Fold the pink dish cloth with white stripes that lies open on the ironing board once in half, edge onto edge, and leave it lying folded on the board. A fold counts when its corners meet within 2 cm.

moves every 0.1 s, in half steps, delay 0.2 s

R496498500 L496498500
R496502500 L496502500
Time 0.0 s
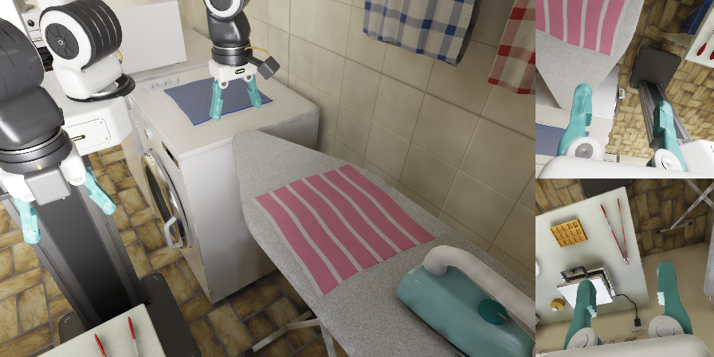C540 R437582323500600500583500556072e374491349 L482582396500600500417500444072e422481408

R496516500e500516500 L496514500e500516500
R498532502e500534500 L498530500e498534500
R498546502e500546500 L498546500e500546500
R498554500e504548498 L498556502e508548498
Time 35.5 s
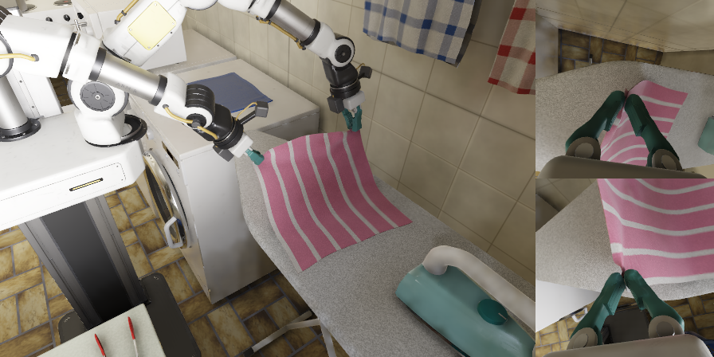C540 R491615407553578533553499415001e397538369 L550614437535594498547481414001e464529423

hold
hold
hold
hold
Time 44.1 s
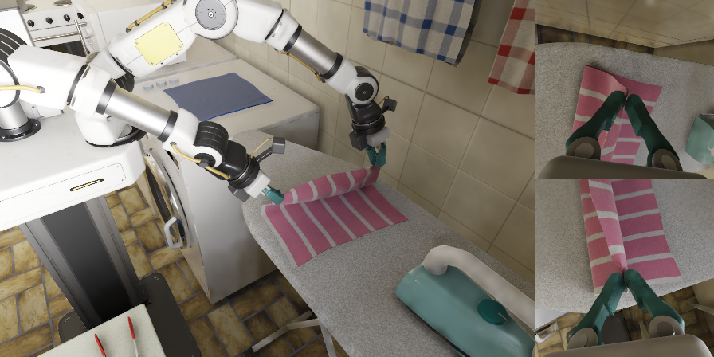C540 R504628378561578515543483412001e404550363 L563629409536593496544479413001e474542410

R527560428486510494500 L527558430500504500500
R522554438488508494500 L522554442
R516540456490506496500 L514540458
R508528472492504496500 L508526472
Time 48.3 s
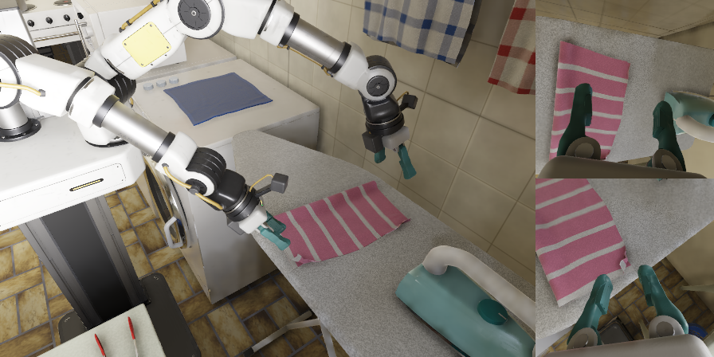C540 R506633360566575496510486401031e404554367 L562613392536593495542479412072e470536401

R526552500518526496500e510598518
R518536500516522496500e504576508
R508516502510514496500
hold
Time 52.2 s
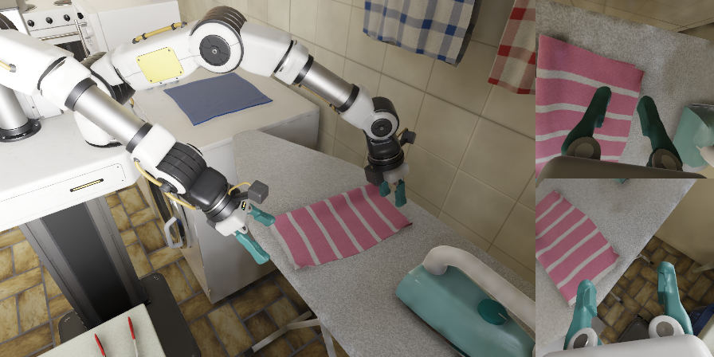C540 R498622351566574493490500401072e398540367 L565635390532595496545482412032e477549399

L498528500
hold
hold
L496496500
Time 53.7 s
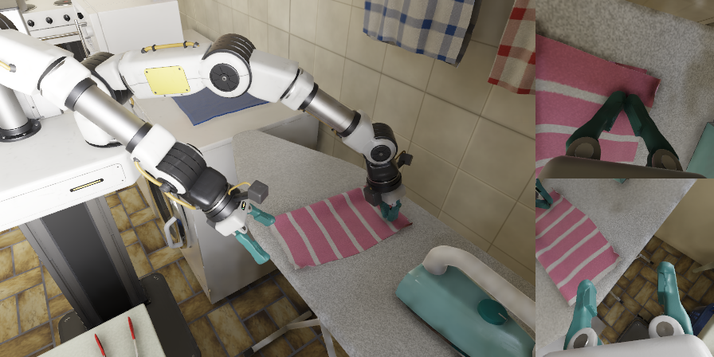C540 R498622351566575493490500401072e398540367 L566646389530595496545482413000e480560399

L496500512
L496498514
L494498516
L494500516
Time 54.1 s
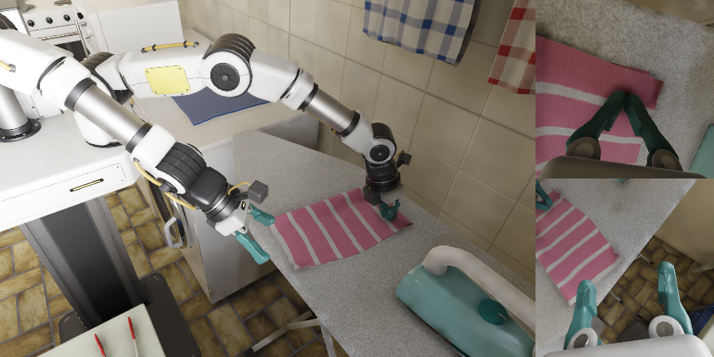C540 R498622351566575493490500401072e398540367 L566646391530595496545482413000e480560399

L494500514
hold
L496500506
hold
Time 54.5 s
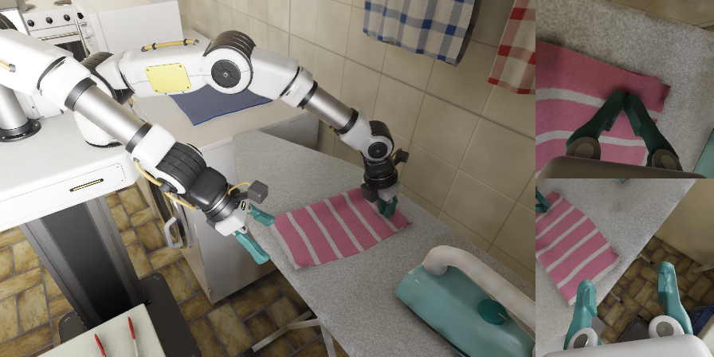C540 R498622351566574493490500401072e398540366 L565647394530595496545482413000e480560401

hold
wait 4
L496500506498500498500
L496500512
L494500516
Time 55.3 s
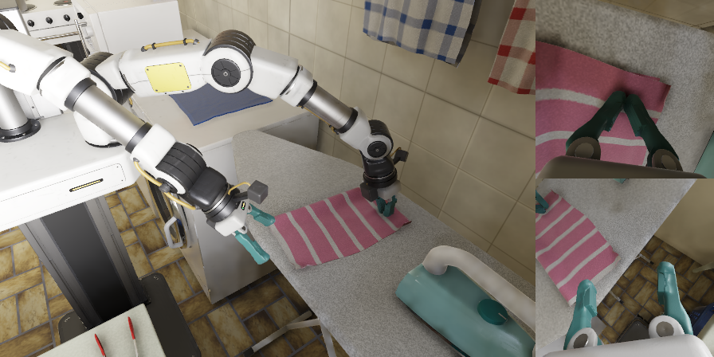C540 R498622351566574493490500401072e398540367 L565647394530595496545482413000e480559402

L494500516
L494502514
L494502510
hold
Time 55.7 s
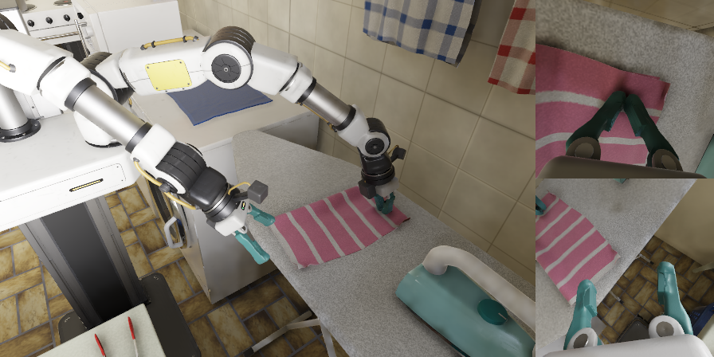C540 R498622351566574493490500401072e398540367 L565647397531595495545481413000e480558403

L496502504
hold
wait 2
L496500504502502500500
L494500508
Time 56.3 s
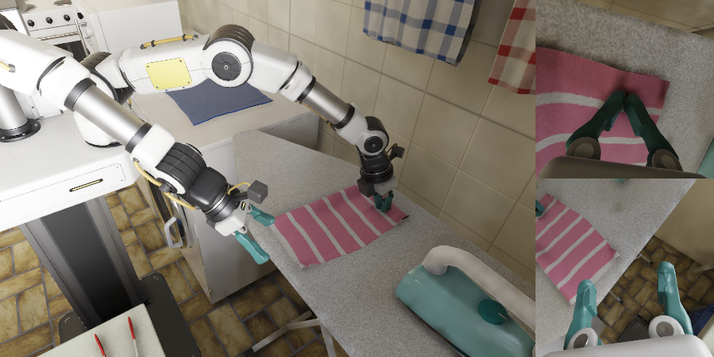C540 R498622351566574493490500401072e398540367 L564647398531595495545481413000e480558403

L494498510
L494496510502500500500
L492482508
L490464504
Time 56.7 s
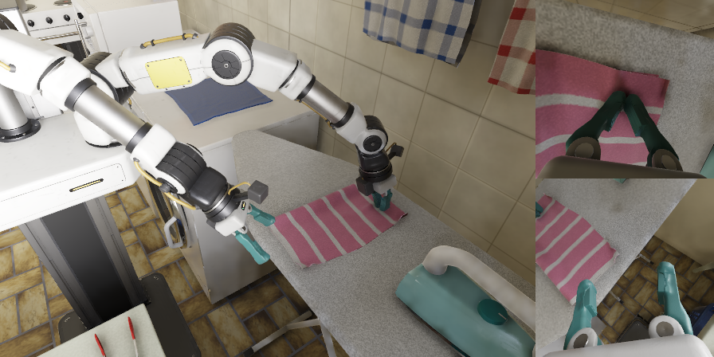C540 R498622352566575493490500401072e398540367 L564647399531595496545482412000e480557404

L486442502
L484426500500500500540
L480418502500500500540
L480418502500500502540
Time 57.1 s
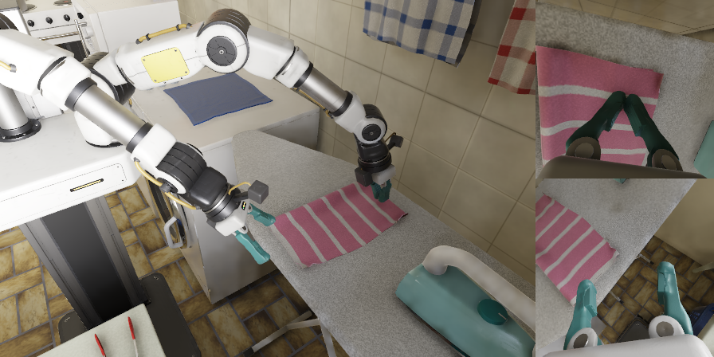C540 R498622351566575493490500401072e398540366 L562639400531595497545482412000e478551404

L478418502500500502540
L480422502500500500540
L482438502500500500540
L486456502500500500531
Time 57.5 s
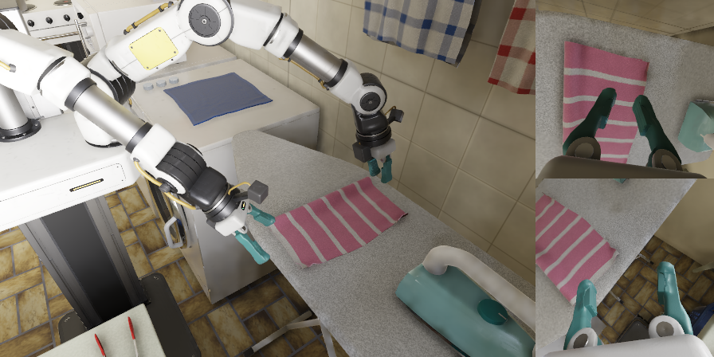C540 R498622351566575493490500401072e398540367 L558621400531595496545482412041e471537404

L492476502
hold
hold
hold
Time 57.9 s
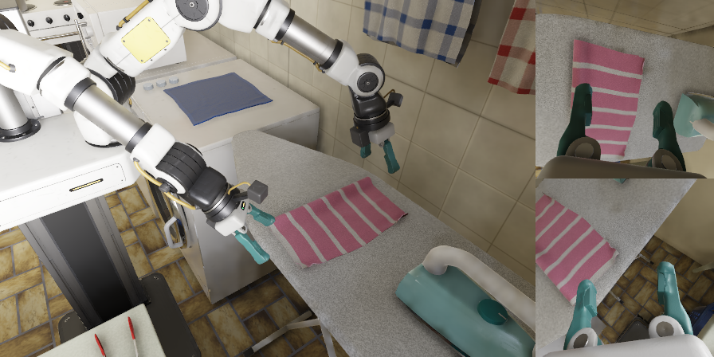C540 R498622351566575493490500401072e398540367 L557615400531595496545482412072e469533404

hold
hold
hold
hold
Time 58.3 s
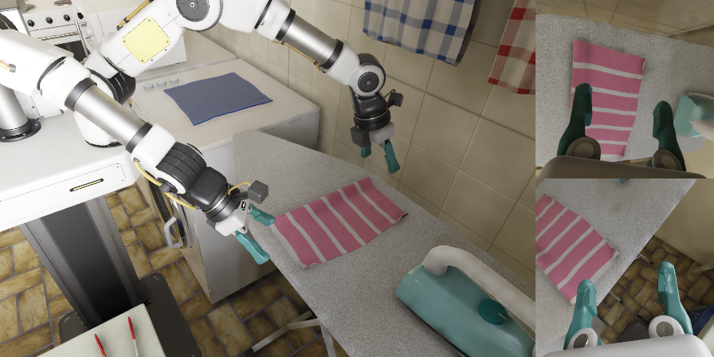C540 R498622351566575493490500401072e398540366 L557616400531595496545482412072e469534404

hold
hold
hold
hold
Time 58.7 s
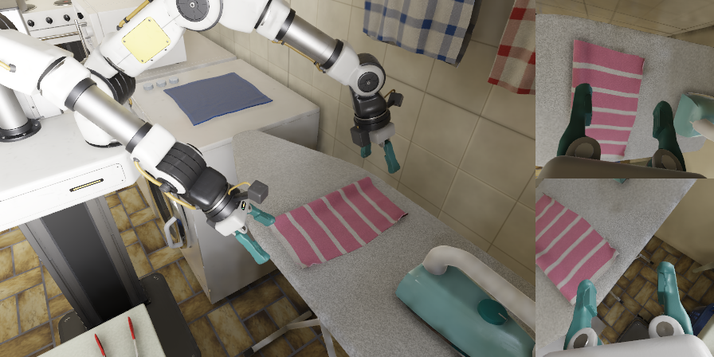C540 R498622351566575493490500401072e398540366 L557616400531595496545482412072e469534404

done
